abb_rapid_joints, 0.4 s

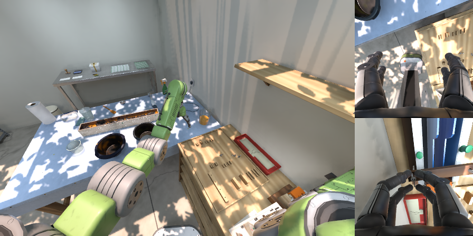R joints 73 27 36 39 134 128 -43, 246 -724 155, 0 0 -100, -25 97 0, 5, tips 19 -12 147, 18 10 147, -18 11 147, -18 -10 147. L joints -23 67 -12 63 108 162 -139, 636 -38 293, 0 0 -100, 0 -100 0, 126, tips 18 74 147, 18 -74 147, -18 -74 147, -18 74 147. Torso joints 835. Base. Camera 117 -9 837, 73 -4 -69, -6 -100 0
T_ROB_R: MoveAbsJ [72.7,27.2,35.9,39.5,134.0,128.4,-43.3], vmax, fine, tool0;
T_ROB_R: g_MoveTo 5.3;
T_ROB_R: Set_thumb [18.7,-11.8,147.4];
T_ROB_R: Set_index [18.4,9.5,146.7];
T_ROB_R: Set_middle [-18.4,11.1,147.0];
T_ROB_R: Set_ring [-18.4,-9.7,146.8];
T_ROB_L: MoveAbsJ [-22.8,66.6,-11.7,62.7,107.9,161.6,-139.2], vmax, fine, tool0;
T_ROB_L: g_MoveTo 126.1;
T_ROB_L: Set_thumb [18.4,74.0,146.6];
T_ROB_L: Set_index [18.4,-74.1,146.5];
T_ROB_L: Set_middle [-18.4,-74.1,146.5];
T_ROB_L: Set_ring [-18.4,74.1,146.5];
Set_torso [835.1];
Set_base [0.0,0.0,0.0];

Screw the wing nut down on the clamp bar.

T_ROB_R: MoveAbsJ [72.7,29.8,28.3,46.2,131.9,131.7,7.1], vmax, fine, tool0;
T_ROB_R: g_MoveTo 1.7;
T_ROB_R: Set_thumb [18.6,-7.6,146.3];
T_ROB_R: Set_index [18.4,9.6,146.8];
T_ROB_R: Set_middle [-18.4,9.9,146.6];
T_ROB_R: Set_ring [-18.4,-9.6,146.8];
T_ROB_L: MoveAbsJ [-22.8,66.6,-11.8,62.6,108.0,161.5,-139.2], vmax, fine, tool0;
Set_base [-0.1,0.0,0.0];
